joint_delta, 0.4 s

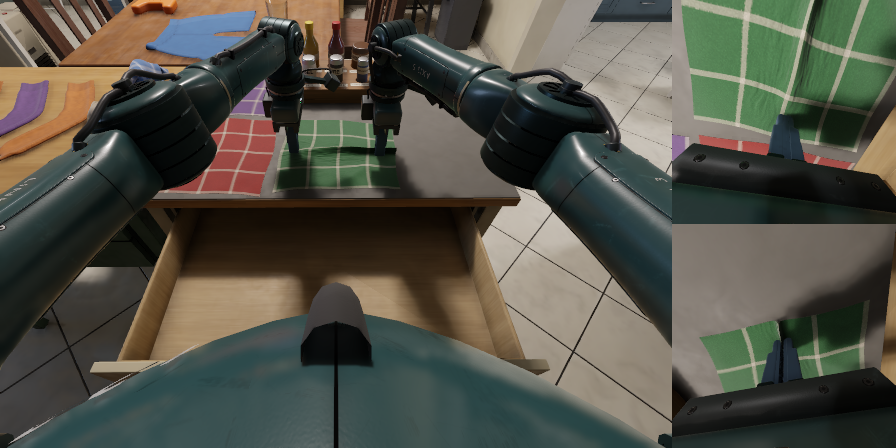R joints 82 -2 -83 23 -100 86 -64, 636 -94 763, 0 0 -100, -100 3 0, 2. L joints 82 -7 -75 12 72 -86 -72, 641 91 765, 0 0 -100, -100 2 0, 0. Torso joints 261. Base. Head 0 52. Camera 104 0 1182, 62 0 -79, 0 -100 0

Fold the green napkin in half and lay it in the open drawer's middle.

R497495499489499494494503 L498511501524500495512503 B500500500 E500500
